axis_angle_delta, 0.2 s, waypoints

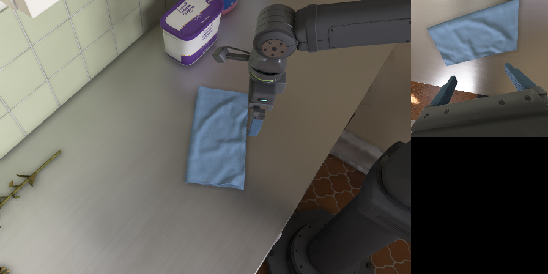R 418 184 132, 1 0 -100, 50 -87 0, 110. Camera 258 660 812, 26 -44 -86, -82 -57 5

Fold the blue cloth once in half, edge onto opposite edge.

done
